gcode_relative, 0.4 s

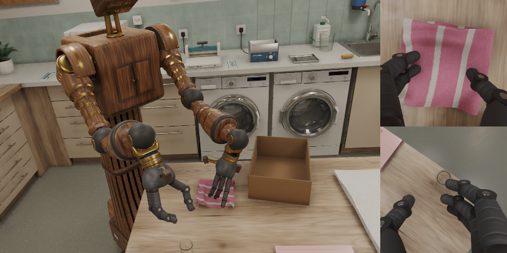R 798 -312 216, 52 -5 -85, -10 -99 0, 41, tips 0 -56 145, 23 12 147, 0 3 143, -23 11 147. L 637 5 30, -26 -27 -93, -69 72 -1, 71, tips 0 45 145, 23 -44 147, 0 -44 147, -23 -103 129. Camera 1355 -665 827, -69 55 -47, 65 75 -9

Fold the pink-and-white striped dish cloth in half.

T1 G91 G1 X0.0 Y0.0 Z0.0 A0.0 B0.0 C0.0 S40.1
T2 G91 G1 X-0.1 Y0.8 Z-13.6 A0.3 B0.0 C0.1 S72.1
